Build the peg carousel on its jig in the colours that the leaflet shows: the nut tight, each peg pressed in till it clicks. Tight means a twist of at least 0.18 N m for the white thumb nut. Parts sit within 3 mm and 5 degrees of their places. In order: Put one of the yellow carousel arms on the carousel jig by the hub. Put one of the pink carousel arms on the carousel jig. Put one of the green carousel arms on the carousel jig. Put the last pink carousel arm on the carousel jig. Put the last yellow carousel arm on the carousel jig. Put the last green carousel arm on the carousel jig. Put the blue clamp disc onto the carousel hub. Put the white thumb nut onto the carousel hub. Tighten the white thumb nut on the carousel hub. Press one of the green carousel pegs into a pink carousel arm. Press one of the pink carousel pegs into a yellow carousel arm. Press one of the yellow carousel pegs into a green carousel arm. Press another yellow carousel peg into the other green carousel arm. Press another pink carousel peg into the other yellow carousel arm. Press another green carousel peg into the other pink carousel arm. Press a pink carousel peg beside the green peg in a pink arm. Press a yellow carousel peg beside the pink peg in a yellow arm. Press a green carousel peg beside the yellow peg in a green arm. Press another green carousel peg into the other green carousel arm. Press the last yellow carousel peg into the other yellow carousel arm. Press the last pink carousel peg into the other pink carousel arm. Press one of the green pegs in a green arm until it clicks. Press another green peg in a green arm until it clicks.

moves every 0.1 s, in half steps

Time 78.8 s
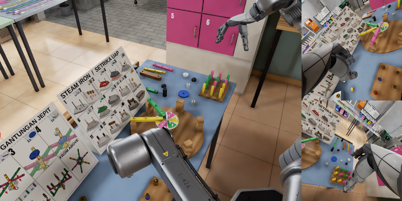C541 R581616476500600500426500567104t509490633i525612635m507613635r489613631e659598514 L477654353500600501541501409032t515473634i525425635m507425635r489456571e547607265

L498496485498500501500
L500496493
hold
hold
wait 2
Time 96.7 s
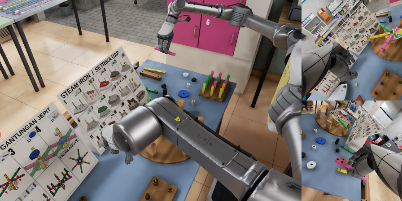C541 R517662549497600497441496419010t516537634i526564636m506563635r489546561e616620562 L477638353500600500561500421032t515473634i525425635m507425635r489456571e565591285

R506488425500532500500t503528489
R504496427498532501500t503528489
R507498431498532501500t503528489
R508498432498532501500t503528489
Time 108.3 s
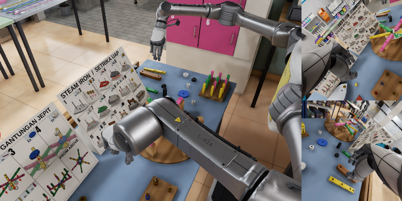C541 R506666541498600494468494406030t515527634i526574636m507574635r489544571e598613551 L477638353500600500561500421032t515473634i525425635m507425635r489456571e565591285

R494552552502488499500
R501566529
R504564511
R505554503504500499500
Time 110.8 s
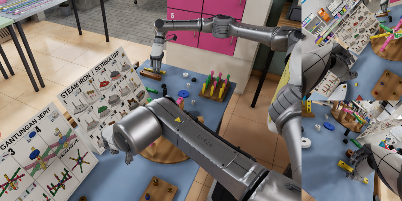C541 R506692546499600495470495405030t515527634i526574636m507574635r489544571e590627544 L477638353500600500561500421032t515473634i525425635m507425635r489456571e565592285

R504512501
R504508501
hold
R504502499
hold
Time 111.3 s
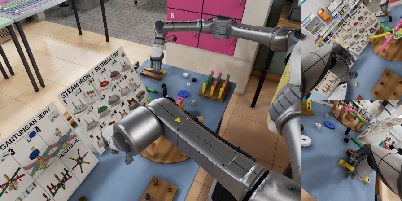C541 R506694546499600495469495405030t515527634i526574636m507574635r489544571e590628544 L477638353500600500561500421032t515473634i525425635m507425635r489456571e565592285

hold
Rt501503500i500495500m500496500
Rt501505500i500493500m500495500
Ri500493500m500495500
Rt501505500i500493500m500495500
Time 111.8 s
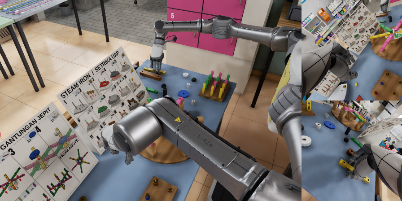C541 R506694547499600496469496405021t515530634i526567636m507569635r489544571e590628544 L477638353500600500561500421032t515473634i525425635m507425635r489456571e565592285

Rt501505500i500493500m500495500
Ri500493499m500495500
Rt501505500i499493499m500495500
Rt500501500i499498500m500495500
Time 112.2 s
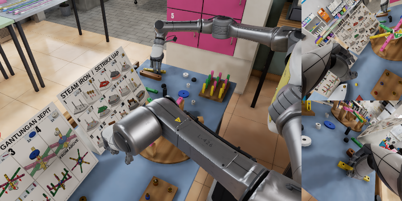C541 R506694546499600496469496405013t515532635i526561636m507563636r489544571e590628544 L477638353500600500561500421032t515473634i525425635m507425635r489456571e565592285

Rm500495500
Rt501508498i499495498m500497498
Rt502519494i498490496m500494496r500500498
Rt503529490i497486494m499490494r500500497
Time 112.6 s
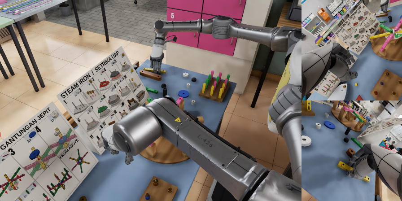C541 R506694546499600496469495405011t516533634i526559636m507561635r489544570e590628544 L477638353500600500561500421032t515473634i525425635m507425635r489456571e565592285

Rt504532488i497485494m499488494r500500497
R504498499t503530489r500500497
R506494498t503530489r500500497
R506484498t503530489r500500497
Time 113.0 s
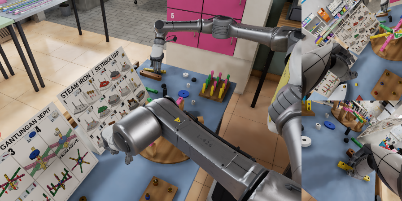C541 R506693546499600495470495405010t516534635i527559636m507561635r489544566e590628544 L477638353500600500561500421032t515473634i525425635m507425635r489456571e565592285

R506472498t503530489r500500497
R506460498t503529489r500501497
R507450496t503529488r500501497
R507438496t503529488r500501497
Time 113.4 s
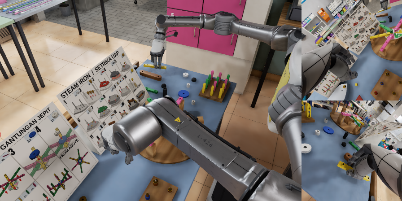C541 R506684546499600495470495405010t516534634i527560636m507561635r489545563e593624547 L477638353500600500561500421032t515473634i525425635m507425635r489456571e565592285

R509428495t503529488r500501498e509460510
R509420495t503529489r500501498e507454508
R509412495t503529489r500502499e503454503
R510418480500498500500t503529489
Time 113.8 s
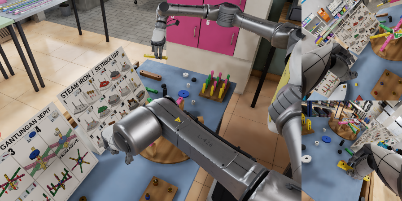C541 R508666544499600496470496405010t516534634i527560636m507561635r489546560e596614550 L477638353500600500561500421032t515473634i525425635m507425635r489456571e565592285

R517434455500496500500t503529489
R523458432498494501500t503529489
R527480420498494501500t503529489
R527494414500494500500t503529489e521492512
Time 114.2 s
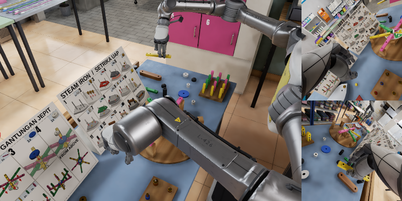C541 R512659529498600496474496404010t516534634i527560636m507561635r489547560e602610554 L477638353500600500561500421032t515473634i525425635m507425635r489456571e565592285

R528500409499494498500t503529489e513492507
R528500409497492499500t503529489e505496503
R528506409498492501500t503529489e498502501
R528504409498492501500t503529489e495500497
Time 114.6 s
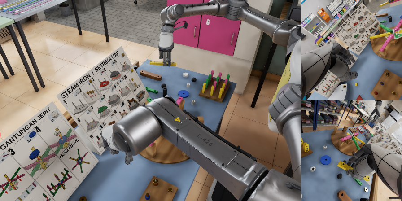C541 R518659509499600497479497402010t516534634i527560636m507561635r489547560e604607556 L477638353500600500561500421032t515473634i525425635m507425635r489456571e565591285

R528502409498492501500t503529489e487500493
R526498410498492501500t503529489e484498490
R528500409498492501500t503529489e484496488
R528500409500492500500t503529489 Le495496504
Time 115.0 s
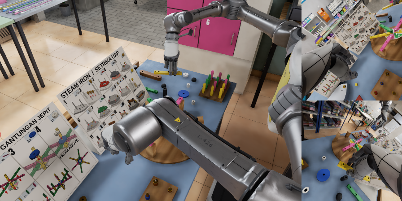C541 R523660488499600497485497401010t516534634i527560636m507561635r489547560e603606554 L477638353500600500561500421032t515473634i525425635m507425635r489456571e565592285

R526498410499492498500t503529489
R525496412498492501500t503529489
R527498412498492501500t503529489
R527496414500494500500t503529489i495484493
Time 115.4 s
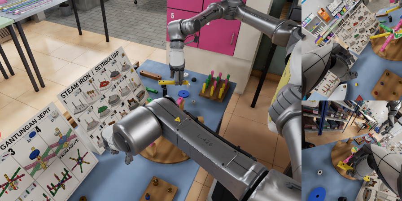C541 R528659468500600497491497400010t516534634i527560636m507561635r489547560e597604550 L477638353500600500561500421032t515473634i525425635m507425635r489456571e565591285

R527498414500494500500t503529489
R529498411498494501500t503529489i496484493e465490469
R529496411498494501500t503529489e464486465
R529496411t503529489
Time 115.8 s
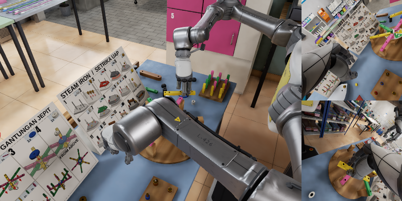C541 R534659449500600497495497400010t516534634i526560636m507561635r489547560e589601543 L477638353500600500561500421032t515473634i525425635m507425635r489456571e565590285

R529498413498498501500t503529489
R528502418498498501500t503529489
R524504423t503529489
R517512436t503529489e468494460
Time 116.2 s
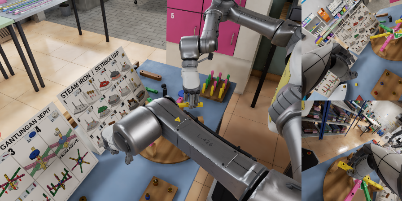C541 R539660431501600497496497400010t516534634i526560636m507561635r489547560e581599534 L477638353500600500561500421032t515473634i525425635m507425635r489456571e565591285

R515528455t503529489
R511536475t503529489
R506536492t503529489
R502528499t503529489
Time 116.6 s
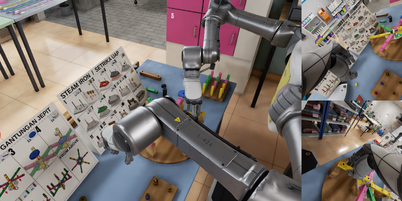C541 R540668426501600497496497400010t516534634i526560636m507561635r489547560e577601529 L477638353500600500561500421032t515473634i525425635m507425635r489456571e565591285

R503518501t503529489
R504508501t503529489
Rt503529489
Rt503529489
Rt503529489
Rt503529489
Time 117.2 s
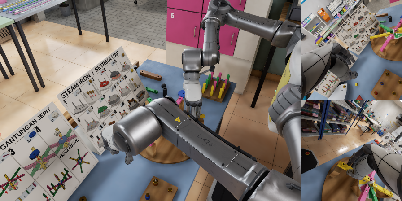C541 R540670426500600496496496400010t516534634i526560636m507561635r489547560e577603529 L477638353500600500561500421032t515473634i525425635m507425635r489456571e565591285

Rt503529489
Rt503529489
R501500502t502529489
Rt502529489
Rt502529489
Rt502529489
Rt502529489
Rt502529489
R503498503t502529489
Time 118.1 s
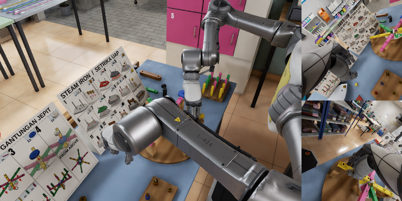C541 R540670426500600496496496400010t516534634i526560636m507561635r489547560e577603530 L477638353500600500561500421032t515473634i525425635m507425635r489456571e565591285

R504500505t502529489
R504500505t502529489
Rt502529489
R503500501t502529489
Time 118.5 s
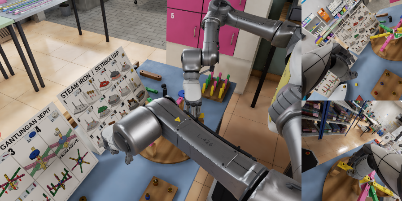C541 R540670427500600496496496400010t516534634i526560636m507561635r489547560e577604530 L477638353500600500561500421032t515473634i525425635m507425635r489456571e565591285

Rt502529489
R503502501t502529489
Rt502529489
R504502499t502529489
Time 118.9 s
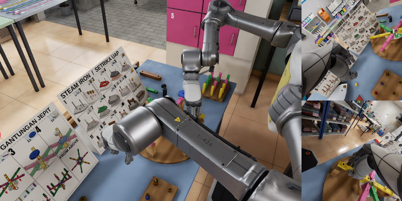C541 R540671427500600496496496400010t516534634i526560636m507561635r489547560e577604530 L477638353500600500561500421032t515473634i525425635m507425635r489456571e565591285

R504502499t502529489
R502504499t502529489
R502504499t502529489
R503504501t502529489
